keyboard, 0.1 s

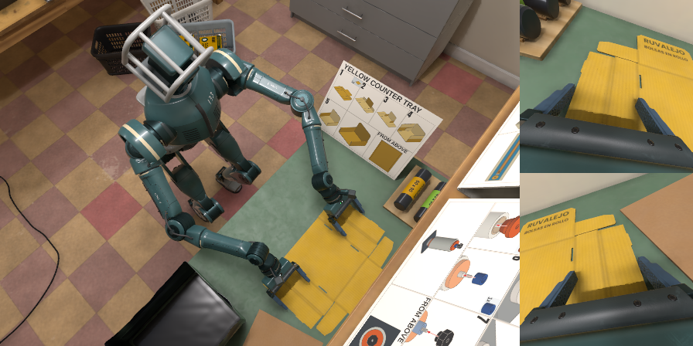R 72 1221 118, 60 61 -52, -68 4 -74, 110. L 299 1221 370, 58 61 -54, -66 -4 -75, 110. Base. Camera 2038, -4 90 43, 100 4 0

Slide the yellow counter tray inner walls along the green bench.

R> a9 w11 L> a9 w11
